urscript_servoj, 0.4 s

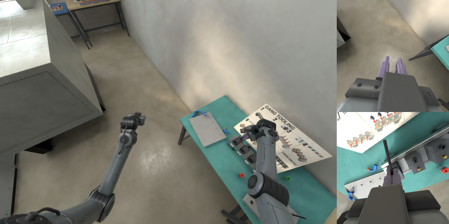R joints 41 14 14 37 -7 -81 52, 612 -451 998, 0 0 -100, -90 -43 0, 5. L joints -3 5 -3 112 15 -72 -11, 531 294 1103, 60 12 -79, 4 -99 -12, 22. Torso joints 677. Base. Head 15 60. Camera 225 17 1794, 49 13 -86, 26 -97 0
servoj([0.7240, 0.2506, 0.2423, 0.6528, -0.1161, -1.4097, 0.8994]) # right
rq_move(241) # right
servoj([-0.0445, 0.0854, -0.0449, 1.9493, 0.2603, -1.2513, -0.1996]) # left
rq_move(197) # left
set_torso([0.677])
set_base([0.000, 0.000, 0.0000])
set_head([0.2603, 1.0387])

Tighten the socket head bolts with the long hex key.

servoj([0.7277, 0.2429, 0.2397, 0.6404, -0.0790, -1.4016, 0.9345]) # right
rq_move(255) # right
servoj([-0.0447, 0.0852, -0.0426, 1.9506, 0.2589, -1.2526, -0.2005]) # left
